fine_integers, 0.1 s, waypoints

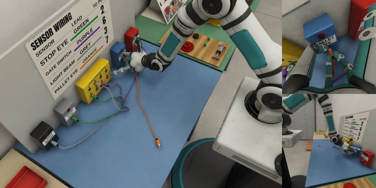R 704 -67 60, 84 -14 -53, -55 -21 -81, 18, tips 0 -16 147, 113 -37 129, 11 14 147, -11 14 147, -113 -37 129. Base. Camera 207 618 958, 30 -49 -82, -86 -51 -1
70432,-6701,6043,-17957,15613,-11264,1830,0,-1575,14654,11301,-3679,12886,1080,1424,14724,-1098,1405,14730,-11251,-3667,12928,0,0,0

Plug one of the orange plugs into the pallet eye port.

70766,-6625,6179,-17824,15430,-11428,2111,0,-1615,14686,11293,-3683,12893,-1927,872,13196,2000,812,13132,-11241,-3661,12930,35,7,-4
